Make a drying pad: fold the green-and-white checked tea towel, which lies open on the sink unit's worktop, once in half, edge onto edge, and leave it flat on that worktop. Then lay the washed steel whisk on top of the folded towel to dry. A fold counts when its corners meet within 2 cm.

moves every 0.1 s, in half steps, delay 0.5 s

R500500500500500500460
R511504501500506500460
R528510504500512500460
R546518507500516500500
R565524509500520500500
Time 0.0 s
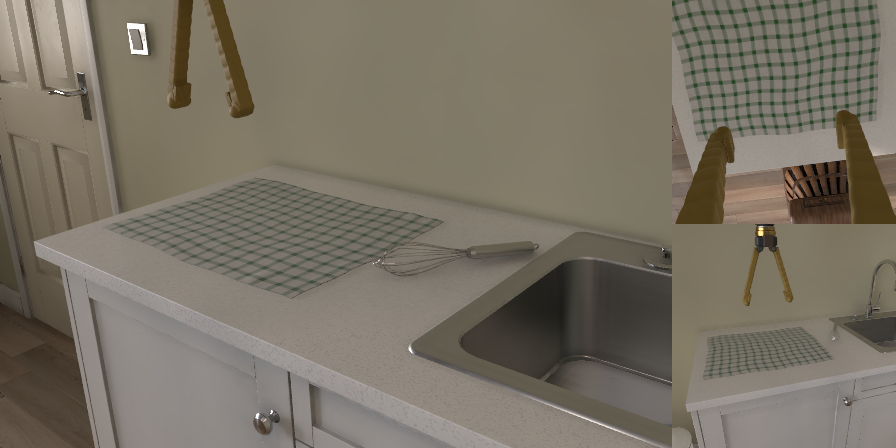C520 R448559546500600500575500434140

R580530511500520500460
R590534510501518499460
R594536512500518497460
R594536512500520497460
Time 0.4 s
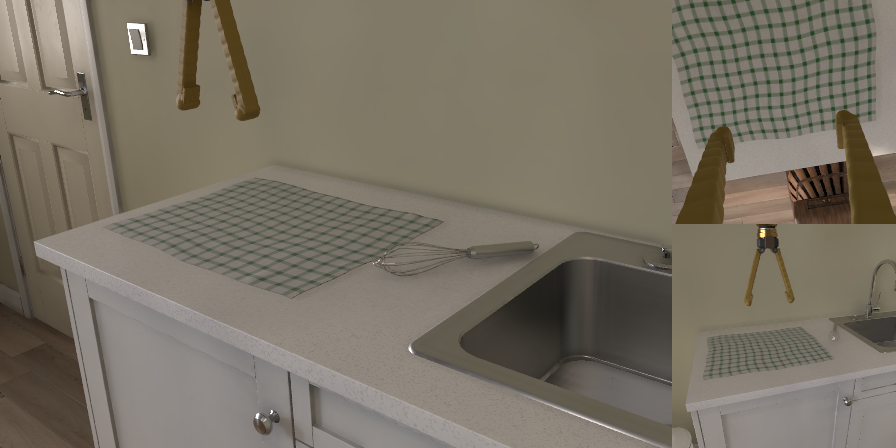C520 R454562547500600500570500428134

R594538512500520497460
R596536513500518497460
R596538513500518497462
R594538512500518497500
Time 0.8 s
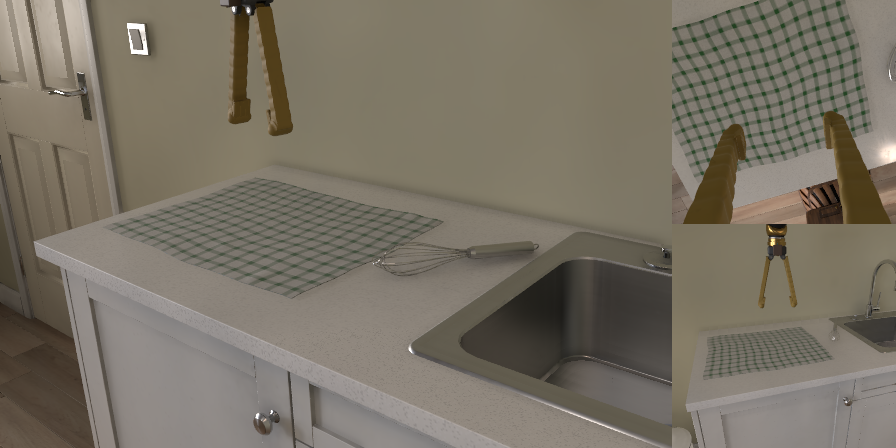C520 R473569550499600500559500419100

R594536512501518499500
R594536512501520499500
R596538513500520497500
R596538513500518497500
